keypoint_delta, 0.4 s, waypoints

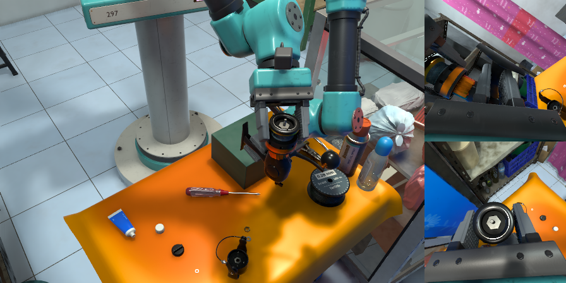R 118 411 432, 5 62 -79, -100 -2 -8, 53. L 86 483 468, -69 -22 -69, -38 92 8, 16. Camera 731, 0 71 71, 100 0 0

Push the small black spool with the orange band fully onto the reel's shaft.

R499505500491499499511500501 L500500500507484499494514502
